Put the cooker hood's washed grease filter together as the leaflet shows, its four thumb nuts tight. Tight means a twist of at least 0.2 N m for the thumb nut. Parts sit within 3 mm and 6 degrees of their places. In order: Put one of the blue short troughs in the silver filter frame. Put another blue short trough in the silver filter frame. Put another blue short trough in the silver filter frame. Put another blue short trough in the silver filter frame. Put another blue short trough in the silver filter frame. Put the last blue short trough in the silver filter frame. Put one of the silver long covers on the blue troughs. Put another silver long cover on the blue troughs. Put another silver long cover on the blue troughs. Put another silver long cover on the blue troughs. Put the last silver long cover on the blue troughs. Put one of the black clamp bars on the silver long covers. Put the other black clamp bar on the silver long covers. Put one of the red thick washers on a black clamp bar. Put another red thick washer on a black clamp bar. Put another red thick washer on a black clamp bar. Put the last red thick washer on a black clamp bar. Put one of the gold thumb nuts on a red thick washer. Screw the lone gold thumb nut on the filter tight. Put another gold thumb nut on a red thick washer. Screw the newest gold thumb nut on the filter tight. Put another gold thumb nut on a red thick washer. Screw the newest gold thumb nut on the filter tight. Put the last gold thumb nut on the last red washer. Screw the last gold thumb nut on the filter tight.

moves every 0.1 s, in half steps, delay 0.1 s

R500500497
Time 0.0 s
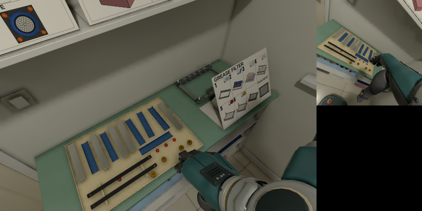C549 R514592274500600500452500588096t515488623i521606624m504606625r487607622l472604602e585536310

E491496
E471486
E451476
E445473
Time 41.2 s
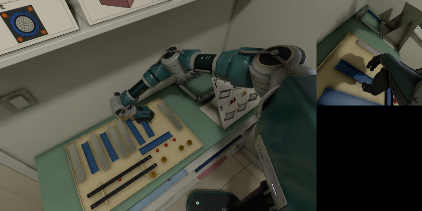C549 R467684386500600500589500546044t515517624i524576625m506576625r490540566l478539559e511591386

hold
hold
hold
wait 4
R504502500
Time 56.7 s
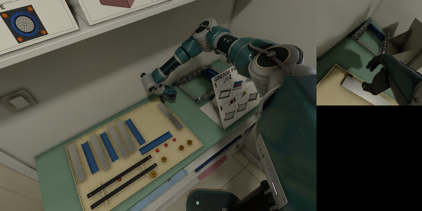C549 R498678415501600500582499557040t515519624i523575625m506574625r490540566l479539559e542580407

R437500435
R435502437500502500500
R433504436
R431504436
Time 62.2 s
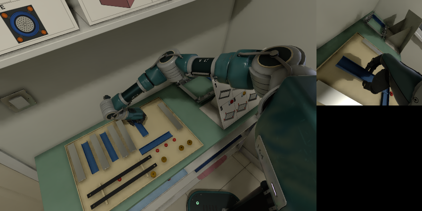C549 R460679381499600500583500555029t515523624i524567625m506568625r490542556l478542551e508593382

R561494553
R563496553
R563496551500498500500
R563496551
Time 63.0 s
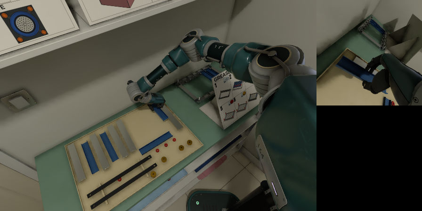C549 R485677404499600500583501556029t515523624i524567625m506568625r490543556l478542551e531585402

R563496553
R561496553
R561496553
R563494553
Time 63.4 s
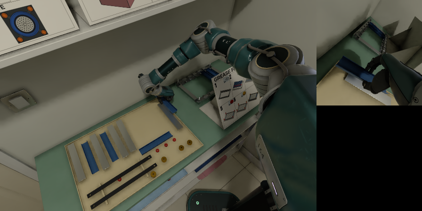C549 R498677416499600500583500556029t515523624i524567625m506568625r490543556l478542551e542580407

R563494551
R565496549500498500500
R565496547
R565498547
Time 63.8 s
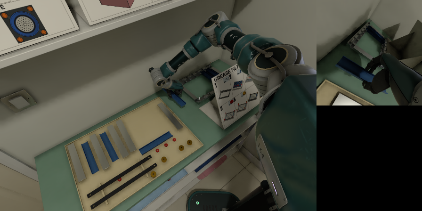C549 R512677427499600500582501557029t515523624i524567625m506568625r490543556l478542551e552575410

R565502547
R565502549
R565500551
R567500548t502515497
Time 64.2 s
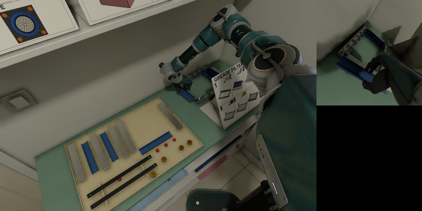C549 R525677438499600500582501557029t515523624i524567625m506568625r490543556l478542551e560570412

R567500546
R565500549
R563498549
R565500547
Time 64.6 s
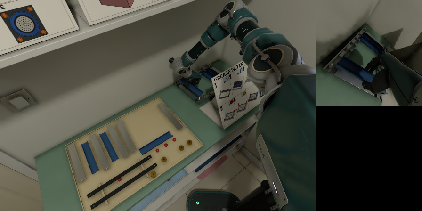C549 R539678449499600500582501557029t515523624i524567626m506568625r490543556l478542551e566565412

R567500544
R567502546
R567502546
R563502549
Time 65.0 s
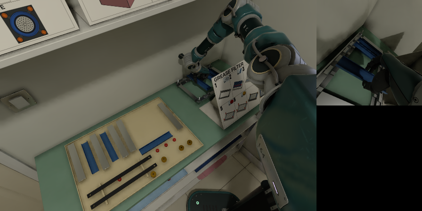C549 R553678459499600500582501557029t515523624i524567626m506568625r490543556l478542551e569562412

R561504547
R557518539
R551530529
R532530517
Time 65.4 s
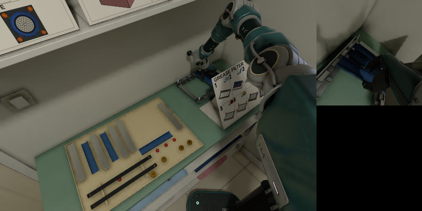C549 R566682468499600500582501557029t515523624i524567626m506568625r490543556l478542551e569563412

R514520508
R502508500
hold
R502498496
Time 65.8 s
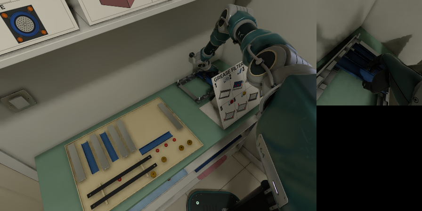C549 R569686471499600500582501557029t515523624i524567626m506568625r490543556l478542551e566568412

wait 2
R504500496
R506502496500502500500
R506502498
R504504498
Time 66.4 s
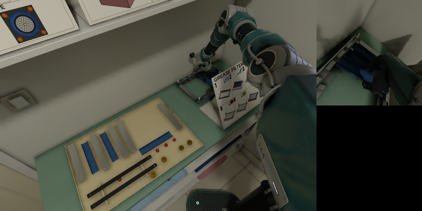C549 R570686471499600500583501556029t515523624i524567626m506568625r490543556l478542551e566568412

R502504496
R500504496
R500502498
R500502498
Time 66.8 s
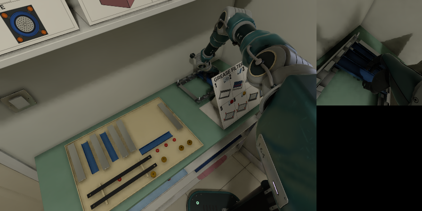C549 R570687471499600500583501556029t515523624i524567626m506568625r490543556l478542551e565570412

R502502496
R502502496
R500502496
R500504496
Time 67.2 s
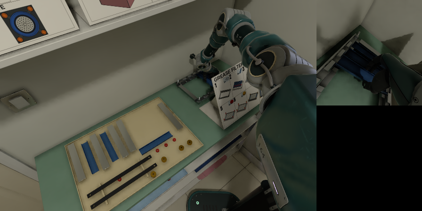C549 R570688471499600500583501556029t515523624i524567625m506568625r490543556l478542551e565571412

hold
R502502496
R500498496m500495499
hold
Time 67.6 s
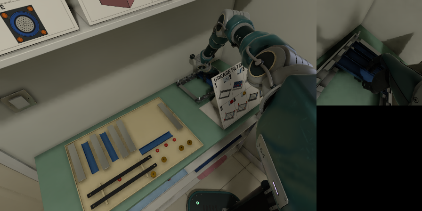C549 R570689471499600500583500556029t515523624i524567625m506567625r490543556l478542551e564572412

hold
hold
hold
hold
R502498496
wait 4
R502498494
R504498494
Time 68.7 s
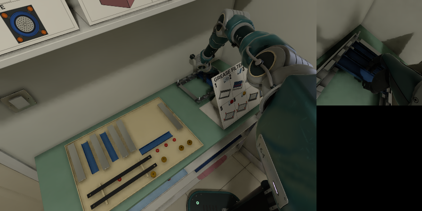C549 R570689471499600500583501556029t515523624i524567625m507568625r490543556l478542551e564571412

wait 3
Rt501508498i499496499m500498499
Rt499500500i500499500m500499500
Rt500499500i500501500m500501500
Rt500499500i500502500m500502500
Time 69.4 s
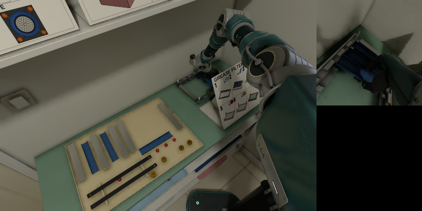C549 R570689471499600500583501556031t516521625i524567626m507568626r490543556l478542551e564571412

Rt500499500i500503500m500503500
Rt500498500i500503500m500504500
Rt500497500i500505500m500505500
Rt500498500i500505500m500505500
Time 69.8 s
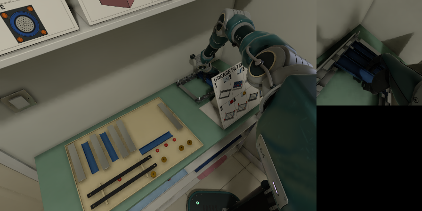C549 R570689470500600500583501556035t516520625i524569625m507570625r490543556l478542551e565571412

Ri500505500m500505501
Rt500501500i500505500m500505501
hold
Ri501505501
hold
Rm500504502
Ri501505501
R502500498
Ri501505501
R502498498m500503501
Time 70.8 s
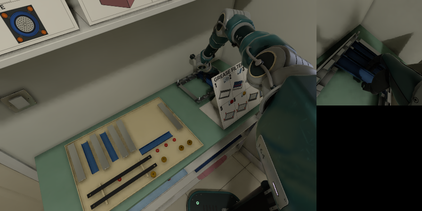C549 R570689470500600500583500556039t516519625i524572625m507573626r490543556l478542551e564571412

R502494498i501505501
R504486498
R502478496
R500474494i499499500m500499500r500499502l500499501
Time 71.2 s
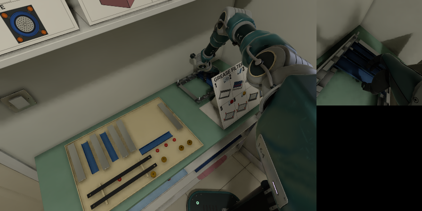C549 R571687471500600500583500556042t516519625i525577626m507576626r490543556l478542551e565570412

R498474494i499497499m500498499r500498506l501498505
R500480496t499501500r500499504l500498504
Rr500497504l501498504
Rr500498504l500499505
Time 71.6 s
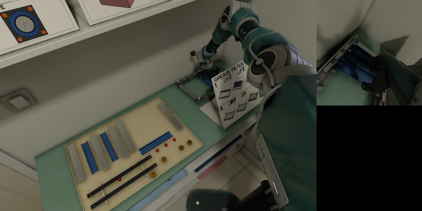C549 R571683470500600500583500556039t515519625i524574625m507574626r490541560l478540555e568565412

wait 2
Rr500500502
R500498496
R498498496r500501501
Rr500501501
